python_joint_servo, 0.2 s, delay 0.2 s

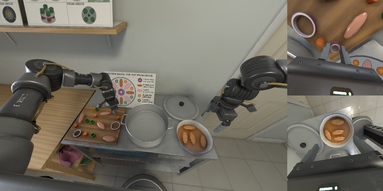R joints 117 47 -117 124 -74 11 -105, 440 -319 226, 0 0 -100, -100 2 0, 110. L joints 94 29 -123 87 -59 5 95, 559 280 57, 0 0 -100, 80 60 0, 32. Torso joints 806. Base. Camera 132 9 665, 71 7 -70, 10 -99 0
right.servo_j([2.049, 0.824, -2.048, 2.171, -1.297, 0.198, -1.828])
right.gripper.move(0.110)
left.servo_j([1.645, 0.512, -2.153, 1.524, -1.029, 0.089, 1.660])
left.gripper.move(0.032)
torso.move(0.806)
base.move(0.000, 0.000, 0.000)

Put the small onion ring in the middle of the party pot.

right.servo_j([2.062, 0.818, -2.065, 2.170, -1.284, 0.202, -1.827])
left.servo_j([1.757, 0.413, -2.079, 1.680, -1.125, 0.128, 1.892])
left.gripper.move(0.026)
torso.move(0.805)
